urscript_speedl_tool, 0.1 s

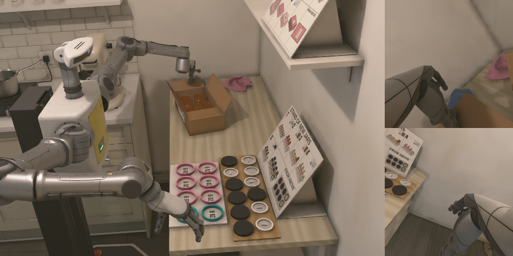R -87 848 877, 0 100 0, 98 0 -18, 104, tips 9 -10 133, 25 112 135, 6 113 135, -11 113 131. L -47 968 2294, 8 89 44, -17 45 -88, 30, tips 15 -19 122, 16 -83 123, 6 -47 81, -11 -43 71. Base. Camera 1101, -3 50 86, 100 5 0

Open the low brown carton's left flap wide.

speedl(in_tool([0.000, 0.000, 0.000, 0.00, 0.00, 0.00]), a=5) # right
rq_move(0) # right
set_thumb([0.000, 0.000, 0.000]) # right
set_index([0.000, 0.000, 0.000]) # right
set_middle([0.000, 0.000, 0.000]) # right
set_ring([0.000, 0.000, 0.000]) # right
speedl(in_tool([0.001, -0.052, -0.129, 0.00, 0.00, 0.00]), a=5) # left
rq_move(182) # left
set_thumb([0.000, 0.000, 0.000]) # left
set_index([0.000, 0.000, 0.000]) # left
set_middle([0.000, 0.000, 0.000]) # left
set_ring([0.000, 0.000, 0.000]) # left
set_base([0.000, 0.000, 0.00])
